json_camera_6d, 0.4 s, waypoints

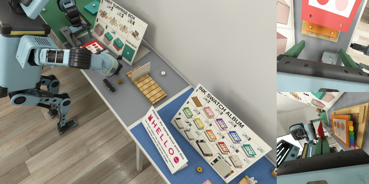R -258 -266 1425, -58 -57 58, 11 65 75, 1. L -383 -359 1533, 15 69 71, -79 52 -33, 110. Base. Camera 1168, 0 -54 -84
{"right": {"position": [-0.258, -0.266, 1.425], "rotation": [0.807, -0.498, 0.317, 0.108, 0.652, 0.750], "gripper": 0.001}, "left": {"position": [-0.383, -0.359, 1.533], "rotation": [0.594, 0.509, -0.623, -0.790, 0.515, -0.333], "gripper": 0.110}, "base": [0.000, 0.000, 0.000]}

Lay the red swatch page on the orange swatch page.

{"right": {"position": [-0.263, -0.264, 1.462], "rotation": [0.802, -0.502, 0.323, 0.118, 0.664, 0.738], "gripper": 0.000}, "left": {"position": [-0.383, -0.359, 1.533], "rotation": [0.594, 0.508, -0.624, -0.790, 0.515, -0.332], "gripper": 0.110}, "base": [0.000, 0.000, 0.000]}
